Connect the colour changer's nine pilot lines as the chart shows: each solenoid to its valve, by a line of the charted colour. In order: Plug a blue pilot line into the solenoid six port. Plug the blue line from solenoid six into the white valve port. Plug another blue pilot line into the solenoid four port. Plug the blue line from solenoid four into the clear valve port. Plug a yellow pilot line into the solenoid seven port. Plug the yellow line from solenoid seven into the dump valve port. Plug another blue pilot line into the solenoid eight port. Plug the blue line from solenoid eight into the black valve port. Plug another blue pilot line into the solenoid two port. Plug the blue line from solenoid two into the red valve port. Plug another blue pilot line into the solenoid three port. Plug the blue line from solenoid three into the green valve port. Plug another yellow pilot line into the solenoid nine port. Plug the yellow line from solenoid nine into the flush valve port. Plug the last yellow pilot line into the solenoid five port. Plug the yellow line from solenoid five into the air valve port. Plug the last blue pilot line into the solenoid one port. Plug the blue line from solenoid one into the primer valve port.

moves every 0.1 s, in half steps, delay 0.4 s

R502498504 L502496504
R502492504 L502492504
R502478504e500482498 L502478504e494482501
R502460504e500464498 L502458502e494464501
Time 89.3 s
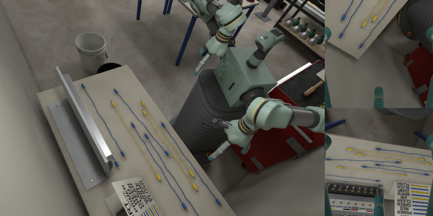C556 R582646410500600500523500403142t500418647i571541647m429541647e569609475 L592657317500600500477500597142t500582647i571459647m429459647e662602321

R502442502e502448498 L502440502e494448501
R502436504e502440498 L502434504e494442501
R502438504e500442498 L502438504e494442501
R502450504e494450499 L502450504e495446495
Re492468499 L500468502e495464495
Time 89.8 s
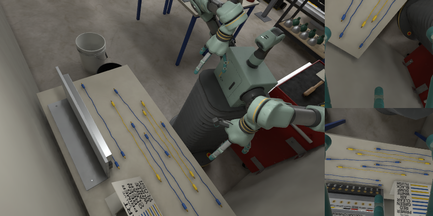C556 R582643410500600500523500403142t500418647i571541647m429541647e570607475 L592655318500600500477500597142t500582647i571459647m429459647e662600322

R500486502
hold
hold
hold
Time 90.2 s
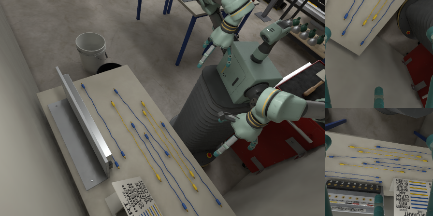C556 R582634410500600500523500403142t500418647i571541647m429541647e570597475 L592645318500600500477500597142t500582647i571459647m429459647e662590322

hold
hold
L502496504 B503496503
B507488507
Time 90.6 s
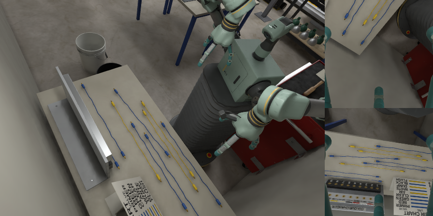C556 R582632409500600500523500403142t500418647i571541647m429541647e569595475 L591644317500600500477500597142t500582647i571459647m429459647e662588321

B513479513
B519471518
B524464523
B529457526
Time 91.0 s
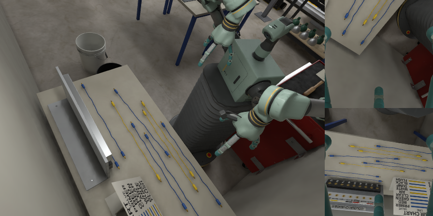C556 R582632409500600500523500403142t500418647i571541647m429541647e569595475 L592644317500600500476500597142t500582647i571459647m429459647e662588322

B533451530
B536446534
B538443536
B540441537
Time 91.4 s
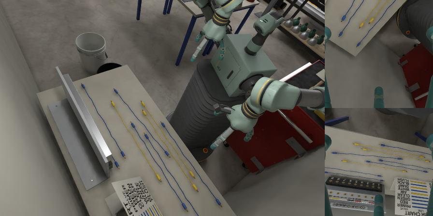C556 R569632418500600500530500404142t500418647i571541647m429541647e552596483 L586644326500600500470500596142t500582647i571459647m429459647e655588335

B541440538
B541440538
B540441537
B538444535
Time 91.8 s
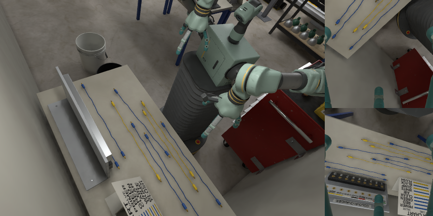C556 R554632426500600500538500407142t500418647i571541647m429541647e534595488 L578644336500600500462500593142t500582647i571459647m429459647e648588349

B535448533
B532453530
B527459526
B522466521
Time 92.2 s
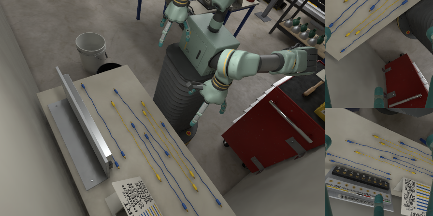C556 R533632435500600500547500412142t500418647i571541647m429541647e507595494 L566644348500600500452500588142t500582647i571459647m429459647e635588368

B517474516
B512482511
B506491505
hold
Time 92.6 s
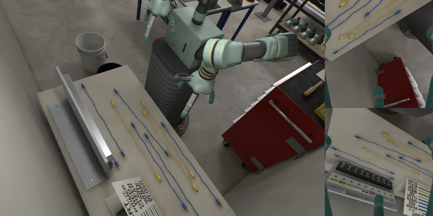C556 R516632440500600500554500416142t500418647i571541647m429541647e485595496 L557644356500600500445500584142t500582647i571459647m429459647e624588382

hold
hold
hold
hold
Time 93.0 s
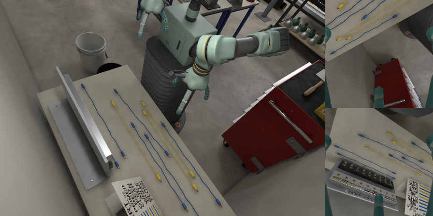C556 R510632441500600500557500418142t500418647i571541647m429541647e476595497 L553644359500600500443500582142t500582647i571459647m429459647e619588388

R495498507
hold
hold
hold
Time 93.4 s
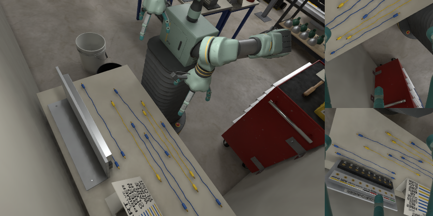C556 R512632440500600500557500418142t500418647i571541647m429541647e476595497 L554644358500600500443500582142t500582647i571459647m429459647e618588387

hold
hold
hold
hold
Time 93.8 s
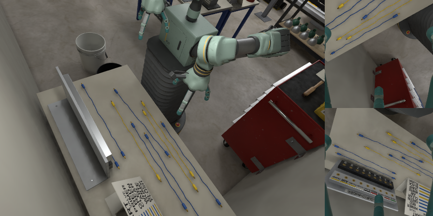C556 R511632441500600500557500418142t500418647i571541647m429541647e476595497 L554644359500600500443500582142t500582647i571459647m429459647e618588388

hold
R502500504500498498500
R504502503499494494500
R504504503499488488500e484514502
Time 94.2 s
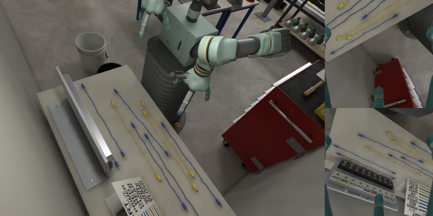C556 R511632441500600500557500418142t500418647i571541647m429541647e476595497 L554644358500600500443500582142t500582647i571459647m429459647e618588388

R504508503496482482500
R504510503493478477500e469526510
R506512503492474469500e461534511
R508512503489472463500e458538515
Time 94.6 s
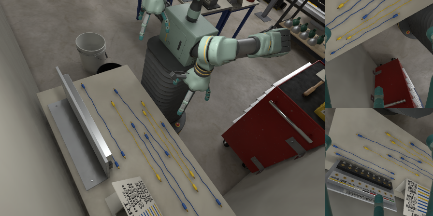C556 R512632441502600500558499419142t500418647i571541647m429541647e475596497 L554644358500600500443500582142t500582647i571459647m429459647e618588388

R512512502487468457500e452548516
R515508504482466452500e446556519
R517504504477466446500e442564521
R517496506473466441500e439572528
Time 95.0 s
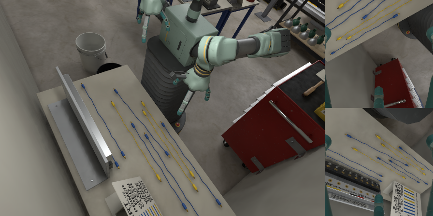C556 R513634441515599498567488426142t500418647i571541647m429541647e471599498 L554644358500600500443500582142t500582647i571459647m429459647e618588388

R519490506468468435500e437580532
R515480506463472430500e438588536
R511470505458480425500e439596542
R500458504454486421500e441602548
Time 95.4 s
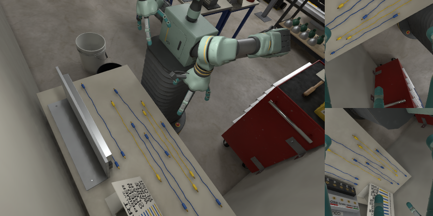C556 R516636440541591494573464442142t500418647i571541647m429541647e463607502 L554644358500600500443500582142t500582647i571459647m429459647e618588388

R486448502451496417500e444608555
R470438500449504416500e451608560
R449434496451516415500e458612564
R427432493453528415500e464616571
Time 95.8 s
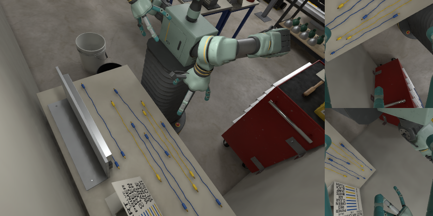C556 R519632440573567486559428463142t500418647i571541647m429541647e453620507 L554644358500600500443500582142t500582647i571459647m429459647e618588388

R400438490457540415500e472620580
R373448488464550418500e480618585
R349466486470560421500e489612588
R329488487480568424500e499610589
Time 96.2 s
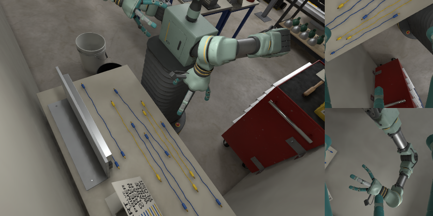C556 R515622439593523472519403486142t500418647i571541647m429541647e445636517 L554644358500600500443500582142t500582647i571459647m429459647e618588388

R315514489491574429500e508604594
R306544494504578433500e514590599
R303574500516578437500e522582596
R308600510529576440500e527574591
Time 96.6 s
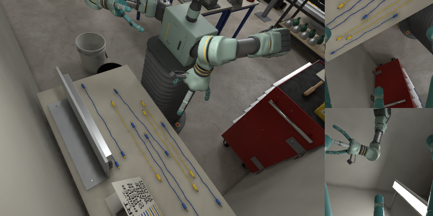C556 R495612436581475448475404507142t500418647i571541647m429541647e442654530 L554644359500600500443500582142t500582647i571459647m429459647e618588387

R319622518537570443500e531564589
R338638528545564444500
R360650538550556447500
R385654545554548449500e533534570
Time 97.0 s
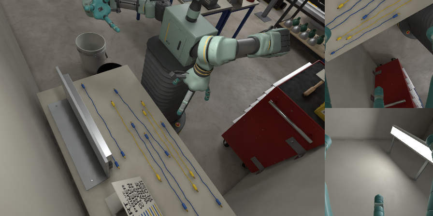C556 R459621434533453418446420524142t500418647i571541647m429541647e444672549 L554644359500600500443500582142t500582647i571459647m429459647e618588388

R408654554554540451500e532526563
R433650559554532451500e531522559
R453644562555526453500e528514551
R472636566553520455500e526508545
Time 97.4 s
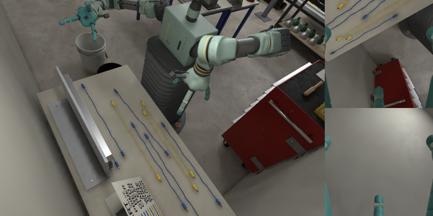C556 R435641438496469405433430525142t500418647i571541647m429541647e449678559 L554644359500600500443500582142t500582647i571459647m429459647e618588387

R488626566551516457500e523506541
R500616568548512462500e523504537
R512604567544508464500e520500532
R522594566542504469500e520502532
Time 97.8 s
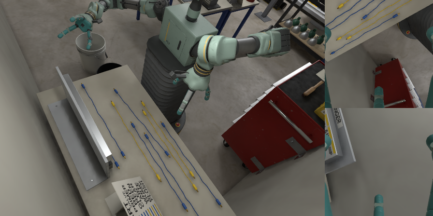C556 R423666447475502403420443520142t500418647i571541647m429541647e454682569 L554644359500600500443500582142t500582647i571459647m429459647e618588387

R526582563539502471500e517500526
R529572559535500473500e515500522
R531560553532498478500e512498519
R530550547528498480500e510498515
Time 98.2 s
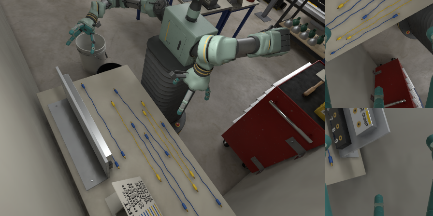C556 R423686458472532409410457512142t500418647i571541647m429541647e458682576 L554644359500600500443500582142t500582647i571459647m429459647e618588387

R527540541524498483500e507500511
R525532535518498486500e507500509
R520524528515498490500e505500507
R515516520509498493500e502498502
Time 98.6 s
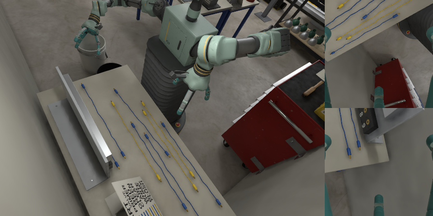C556 R427698467478552417405469505142t500418647i571541647m429541647e461682581 L554644359500600500443500582142t500582647i571459647m429459647e618588387

Re500500498
R507502505
R504498501502500500500
hold
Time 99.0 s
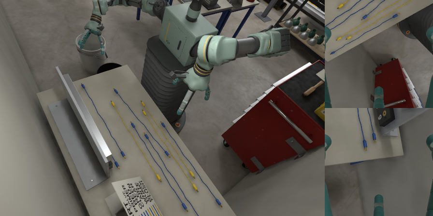C556 R431704473483562423403476502142t500418647i571541647m429541647e462682583 L554644359500600500443500582142t500582647i571459647m429459647e618588387

hold
R502498502
hold
R502498502 L504500501
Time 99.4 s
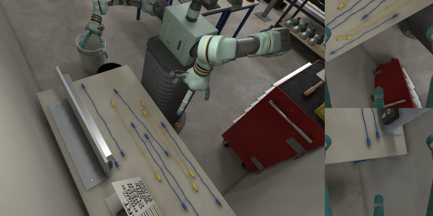C556 R431705474484563424403477501142t500418647i571541647m429541647e463681584 L554644359500600500443500582142t500582647i571459647m429459647e618588387

L504502500502498504500
L504508500503498506500
L504516500505496511500e517516488
L504524500508494515500e524522485
L504530500513492521500e532530480
L500538502517490524500e539538473
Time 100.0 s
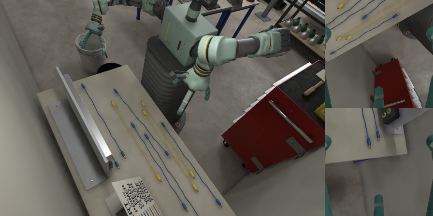C556 R431705474484563424403477501142t500418647i571541647m429541647e463681584 L554644359500600501443499582142t500582647i571459647m429459647e618588387

L497542504520488530500e545548470
L491548509524486533500e550558466
L484552514529482539500e554568463
L474552519535480542500e555580459
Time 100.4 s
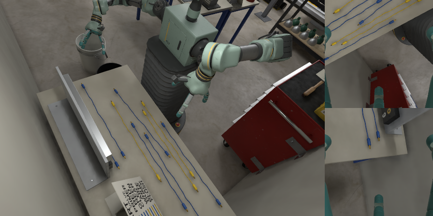C556 R431705474484564424403477501142t500418647i571541647m429541647e463681584 L554648359491599505441491580142t500582647i571459647m429459647e622591385

L463550527542476547500e555590457
L454544532549472550500e551602453
L442536537559466551500e546612452
L432526539569462550500e538624451
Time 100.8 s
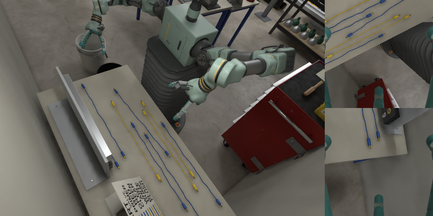C556 R432705474484564424403477501142t500418647i571541647m429541647e463681584 L551656360472595517438469572142t500582647i571459647m429459647e630600380

L424516540579458551500e528634450
L420506534591454547500e518644451
L415496529604452543500
L414492519615450536500
